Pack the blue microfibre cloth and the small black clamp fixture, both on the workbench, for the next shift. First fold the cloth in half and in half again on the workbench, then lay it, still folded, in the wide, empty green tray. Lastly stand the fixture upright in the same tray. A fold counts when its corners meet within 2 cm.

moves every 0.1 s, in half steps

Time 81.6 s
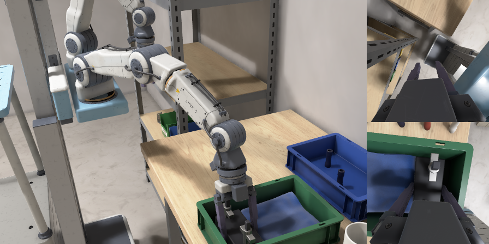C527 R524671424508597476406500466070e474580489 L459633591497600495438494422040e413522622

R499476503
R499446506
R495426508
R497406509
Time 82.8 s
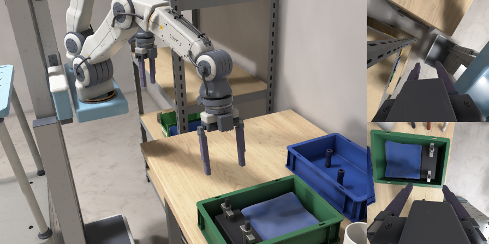C527 R516633445507598482406500466080e464546504 L459633591497600495438494422040e413522622

R464450602512500504500
R470460582510500505500
R479472559509500503500
R489484534
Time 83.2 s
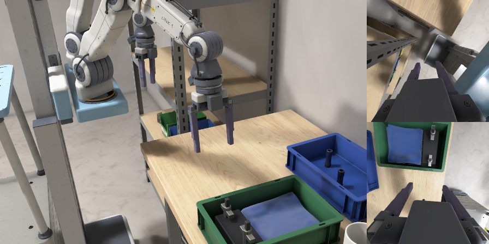C527 R512627458505599487406500466080e459536512 L459633591497600495438494422040e413522622

R494492516
hold
hold
hold
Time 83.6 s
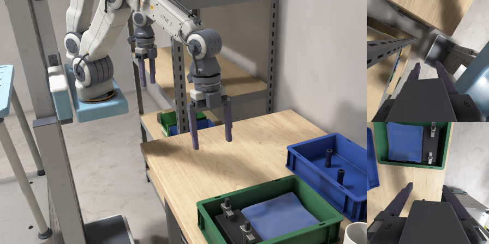C527 R511626459504599488406500466080e458535513 L459633591497600495438494422040e413522622

hold
hold
hold
hold
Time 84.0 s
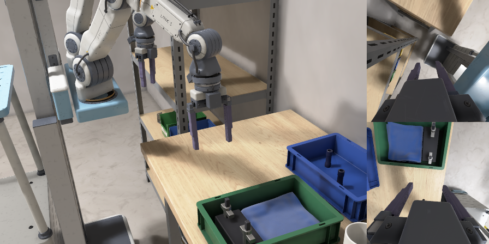C527 R511626459504599488406500466080e458536513 L459633591497600495438494422040e413522622

hold
hold
hold
hold
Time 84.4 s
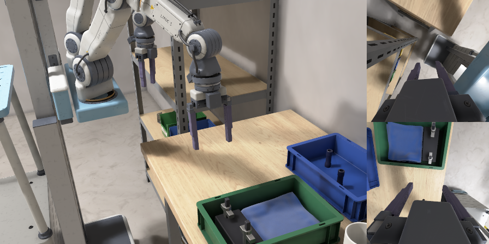C527 R511626459504599488406500466080e458536513 L459633591497600495438494422040e413522622

done
